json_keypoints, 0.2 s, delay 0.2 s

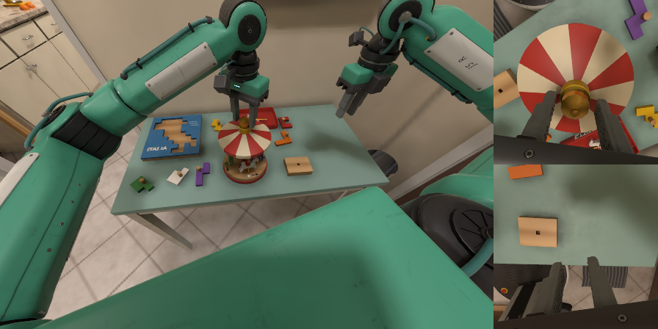R 385 -432 230, 0 0 -100, -5 -100 0, 27. L 472 -160 217, -1 0 -100, 83 56 -1, 44. Camera 123 -30 512, 55 -22 -81, -37 -93 0
{"right": {"points": [385.9, -431.6, 349.6, 386.7, -408.2, 229.6, 384.3, -454.9, 229.6]}, "left": {"points": [472.5, -159.5, 336.8, 498.1, -141.6, 216.6, 445.3, -177.8, 217.0]}}

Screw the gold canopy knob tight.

{"left": {"points": [471.8, -159.8, 336.8, 472.2, -128.5, 216.6, 470.3, -192.5, 217.0]}}
